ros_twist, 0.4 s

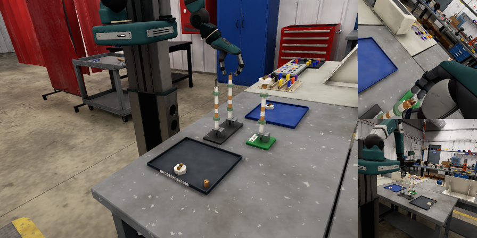R -30 488 247, -3 1 -100, -10 99 1, 31, tips 15 23 125, 22 70 126, 4 69 125. Base. Camera 838 821 473, -75 -52 -42, -54 84 -8

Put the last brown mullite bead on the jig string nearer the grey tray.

twist: {linear: {x: 0.002, y: 0.000, z: 0.042}, angular: {x: 0.00, y: 0.00, z: 0.00}}
gripper: {position: 0.032}
thumb: {thumb_x: 0.000, thumb_y: 0.000, thumb_z: 0.000}
index: {index_x: 0.000, index_y: 0.000, index_z: 0.000}
middle: {middle_x: 0.000, middle_y: 0.000, middle_z: 0.000}
cmd_vel: {linear: {x: 0.000, y: 0.000}, angular: {z: 0.000}}
